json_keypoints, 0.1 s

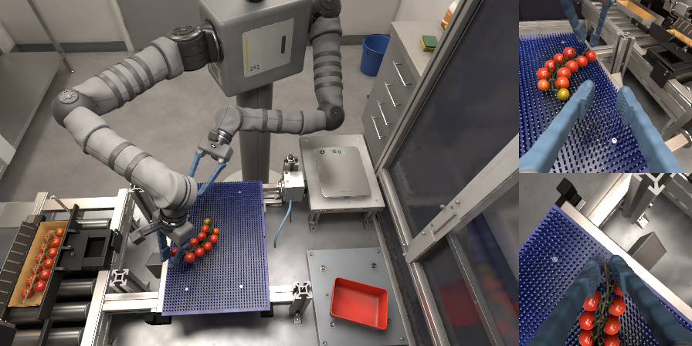R 512 -524 208, 14 -32 -94, -91 -41 1, 13. L 356 -386 239, 53 -76 -36, -82 -57 0, 28. Camera 890 -452 1033, -51 27 -82, 47 88 0
{"right": {"points": [495.3, -485.2, 320.5, 526.8, -517.5, 208.1, 496.9, -530.9, 208.3]}, "left": {"points": [292.0, -293.9, 282.1, 336.2, -399.6, 238.9, 376.0, -371.8, 239.0]}}

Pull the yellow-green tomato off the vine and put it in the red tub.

{"right": {"points": [494.2, -487.8, 308.3, 526.7, -518.0, 195.6, 497.2, -532.3, 195.6]}, "left": {"points": [292.0, -294.0, 282.2, 336.2, -399.6, 238.9, 375.9, -371.9, 239.0]}}
